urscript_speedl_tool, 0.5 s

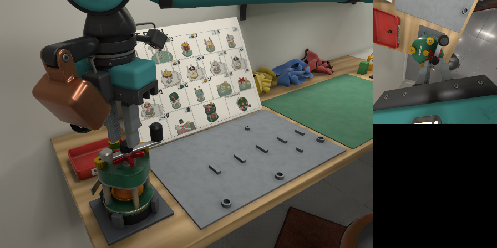R -101 232 375, 0 100 0, 89 0 -45, 25. Camera 409, -1 49 87, 100 2 0

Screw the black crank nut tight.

speedl(in_tool([-0.001, 0.003, 0.000, 0.01, 0.01, -2.04]), a=5)
rq_move(198)
